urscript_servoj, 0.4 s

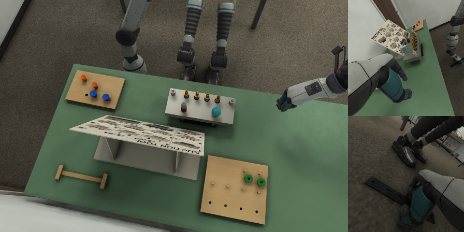R joints 50 31 -91 41 133 -38 -153, 228 -301 17, 0 0 -100, -46 89 0, 25, tips 24 27 133, 25 90 135, 9 54 93. L joints -21 101 64 113 119 -62 -37, 629 352 942, 0 0 -100, -43 90 0, 17, tips 21 -32 153, 23 -84 155, 8 -55 93. Torso joints 278. Base. Camera 1052 36 1772, -35 -10 -93, -19 98 -3
servoj([0.8698, 0.5456, -1.5823, 0.7071, 2.3213, -0.6569, -2.6751]) # right
rq_move(202) # right
set_thumb([0.024, 0.027, 0.133]) # right
set_index([0.025, 0.090, 0.135]) # right
set_middle([0.009, 0.054, 0.093]) # right
servoj([-0.3743, 1.7573, 1.1157, 1.9782, 2.0717, -1.0833, -0.6374]) # left
rq_move(219) # left
set_thumb([0.021, -0.032, 0.153]) # left
set_index([0.023, -0.084, 0.155]) # left
set_middle([0.008, -0.055, 0.093]) # left
set_torso([0.278])
set_base([0.000, 0.000, 0.0000])

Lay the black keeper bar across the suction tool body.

servoj([0.8601, 0.5216, -1.5630, 0.6580, 2.3294, -0.6748, -2.7009]) # right
rq_move(201) # right
set_index([0.025, 0.090, 0.136]) # right
set_thumb([0.022, -0.032, 0.153]) # left
set_index([0.022, -0.084, 0.155]) # left
set_middle([0.008, -0.054, 0.092]) # left
set_base([0.000, 0.000, 0.0001])
